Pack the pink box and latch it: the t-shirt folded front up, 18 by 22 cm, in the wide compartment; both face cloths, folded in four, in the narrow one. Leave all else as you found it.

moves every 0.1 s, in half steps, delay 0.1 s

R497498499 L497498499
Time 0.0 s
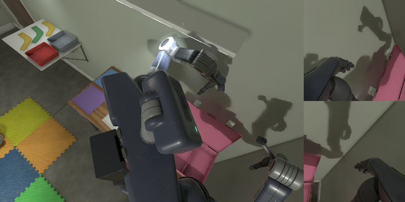C561 R629669269500600500594500533096t515488623i521606624m504606625r487607622l472604602e597676210 L580649350500600500406500467096t515512623i521394624m504394625r487393622l472396602e531637405

B498502503
B492507510
B483513520
B475519530
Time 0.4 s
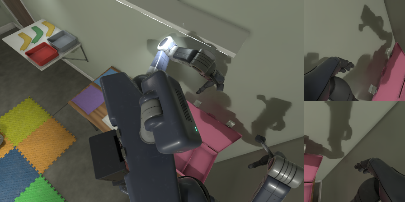C561 R628669272499600500594501535096t515488623i521606624m504606625r487607622l472604602e596676212 L578649352499600500406499465096t515512623i521394624m504394625r487393622l472396602e528637406

B467524539
B460529547
L492500503 B455533553
B451536558
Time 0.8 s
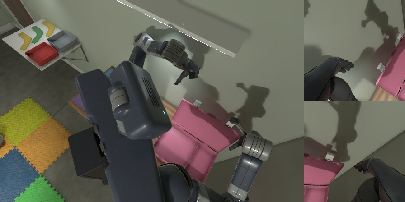C561 R608669295500600500589500547096t515488623i521606624m504606625r487607622l472604602e587676229 L548649367500600500412500453096t515512623i521394624m504394625r487393622l472396602e497637413

B448537562
R497500499 B446538564
B446538564
B447537562
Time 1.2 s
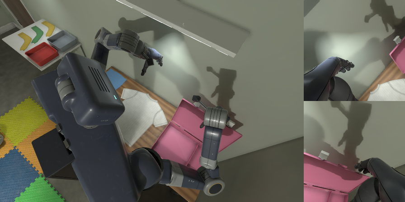C561 R576669323500600500578501562096t515488623i521606624m504606625r487607622l472604602e569676253 L503649383500600500422500438096t515512623i521394624m504394625r487393622l472396602e446637418

B450536559
B455533555
B460529548
B466525540
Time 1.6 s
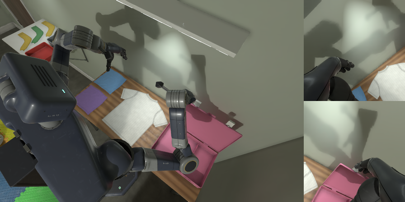C561 R541668343500600500566500575096t515488623i521606624m504606625r487607622l472604602e547676273 L459649389500600500434500425096t515512623i521394624m504394625r487393622l472396602e396637413

B474520532
B482514523
B490508512
hold
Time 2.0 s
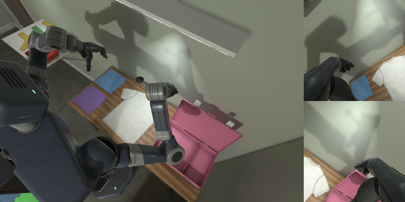C561 R523668350500600500559500581096t515488623i521606624m504606625r487607622l472604602e533676283 L438649389500600500441500419096t515512623i521394624m504394625r487393622l472396602e369637406

hold
hold
hold
hold
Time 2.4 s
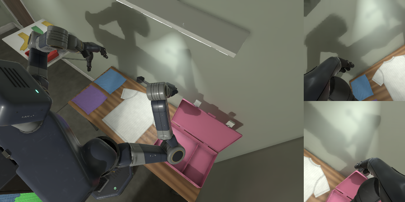C561 R525669350499600500559501581096t515488623i521606624m504606625r487607622l472604602e532676283 L439650389500600500441500419096t515512623i521394624m504394625r487393622l472396602e367637406

hold
hold
hold
hold
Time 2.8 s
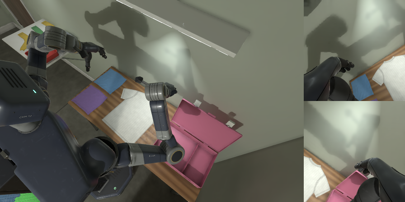C561 R523669350500600500559500581096t515488623i521606624m504606625r487607622l472604602e532676283 L438649389500600500441500419096t515512623i521394624m504394625r487393622l472396602e367637406

hold
R497502497 L497502497
R497510497e500512500 L497512497e500514500
R497526497e501528502 L497526497e500528500
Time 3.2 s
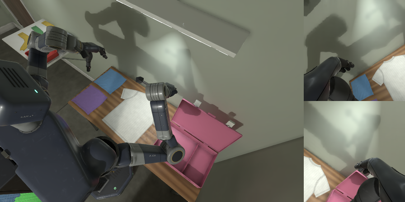C561 R524669350500600500559500581096t515488623i521606624m504606625r487607622l472604602e532676283 L438650389500600500441500419096t515512623i521394624m504394625r487393622l472396602e367638406

R499540498e501542502 L497540499e500542500
R500548500e497550499 L500548500e500550500
R500550500e497550497 L499550498e501550502
R497544497e499544498 L499544496e500544500
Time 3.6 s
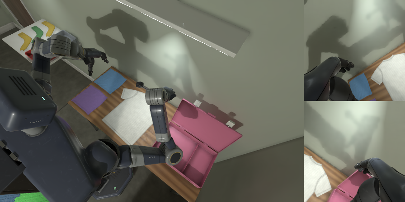C561 R524679350500600500559500581096t515488623i521606624m504606625r487607622l472604602e531685283 L438660389500600500441500419096t515512623i521394624m504394625r487393622l472396602e367646406

R497540497e500542500 L497540497e500542500
R497536497e501540502 L497538499e500540500
R499540498e500540500 L497540499e500542500
R499540498e500540500 L497540499e500542500
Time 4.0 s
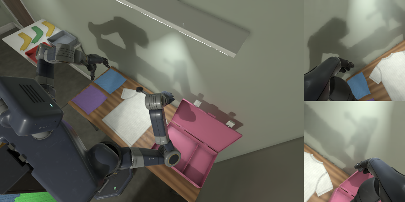C561 R524688350500600500559500581096t515488623i521606624m504606625r487607622l472604602e531694283 L438669389500600500441500419096t515512623i521394624m504394625r487393622l472396602e366655406

R499538498e501540502 L499538498e500540500
R497530499e502534506 L499530498e504536499
R497516499e502520506 L497516499e504524499
hold
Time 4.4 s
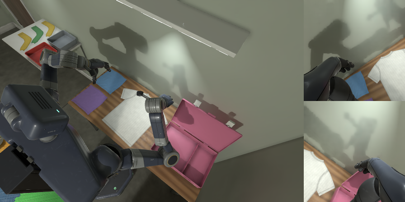C561 R524696350500600500559500581096t515488623i521606624m504606625r487607622l472604602e531703283 L438677389500600500441500419096t515512623i521394624m504394625r487393622l472396602e367664406

L499500496
hold
hold
hold
R499504503t500508501i500492501m500492500r500492500l500494503 L503504503t500492501i500508501m500508500r500509500l500506503e493498498
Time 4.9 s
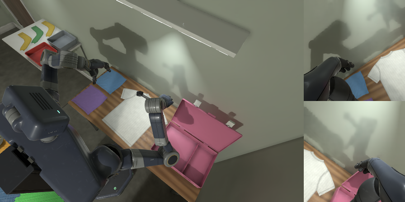C561 R524696350500600500559500581096t515488623i521606624m504606625r487607622l472604602e532704283 L438677389500600500441500419096t515512623i521394624m504394625r487393622l472396602e367665406

R496506508t500511501i500488501m500488500r500488500l500491505e504494494 L509510507500502500500t500489501i500512501m500512500r500512500l500509505e489496498
R496510518t500512501i500487501m500488500r500488500e509484488 L518520515t500488501i500513501m500512500r500512500e486498497
R499516526t500512500i500489500m500488500r500488500l501494503e509482488 L528528524500504500500t500488500i500511500m500512500r500512500l501506503e491504499
R498524535500498500500t500512500i500489500m500488500r500488500l501492503e506486494 L540540534500506500500t500488500i500512500m500512500r500512500l501508503e489500498
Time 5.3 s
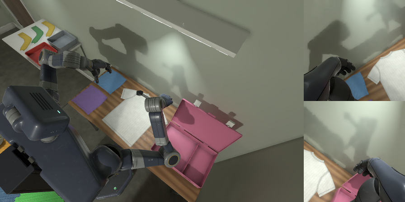C561 R524698352500600500559500581081t515498624i521594625m504595625r488596622l472597606e533702282 L441679391500600500440500420081t515502624i521406625m504405625r488404622l472403606e365664406

R498530541t500512500i500489500m500488500r500488500l501490502e505486496 L549550540501506497500t500488500i500511500m500512500r500512500l501510502
R497534544t500512500i500489500m500488500r500488500l500489501e504488501 L552556543501506497500t500488500i500511500m500512500r500512500l500511501
R496536542t500501500i500500499m500499500r500494500l500492500 L554558542502508499500t500499500i500500499m500501500r500506500l500508500e520534508
R498540541502498499500t500511499i500495499m500498499r500495500l500493500 L551562541502506499500t500489499i500505499m500502499r500505500l500507500
